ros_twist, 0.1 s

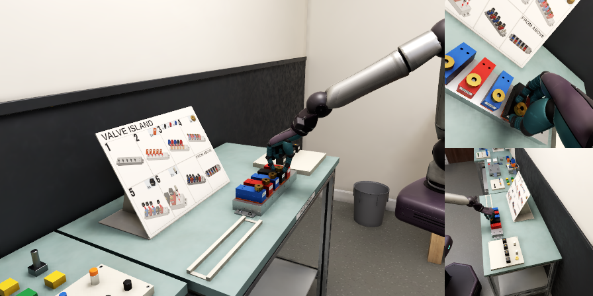R 421 363 89, 0 1 -100, 92 40 0, 13, tips 14 29 124, 15 67 125, 6 45 62, -10 42 56, -22 42 51. Base. Camera -296 1109 472, 77 -56 -29, -60 -80 -3

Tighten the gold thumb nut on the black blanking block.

twist: {linear: {x: 0.047, y: -0.097, z: 0.000}, angular: {x: 0.00, y: 0.00, z: 0.00}}
gripper: {position: 0.014}
thumb: {thumb_x: 0.000, thumb_y: 0.000, thumb_z: 0.000}
index: {index_x: 0.000, index_y: 0.000, index_z: 0.000}
middle: {middle_x: 0.000, middle_y: -0.005, middle_z: 0.025}
ring: {ring_x: 0.000, ring_y: -0.001, ring_z: 0.011}
little: {little_x: 0.000, little_y: -0.001, little_z: 0.011}
cmd_vel: {linear: {x: 0.000, y: 0.000}, angular: {z: 0.00}}
